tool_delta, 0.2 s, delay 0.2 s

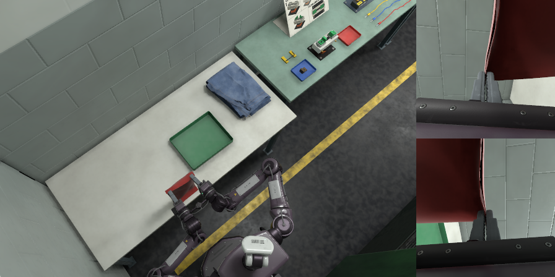R -66 1796 476, -68 14 72, -10 -99 10, 3. L -177 1792 386, -57 14 81, 8 99 -12, 3. Base. Camera 2206, 1 93 36, 100 -1 0

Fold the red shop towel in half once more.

R501501498500500500500 L501500499500500500503 B500500500
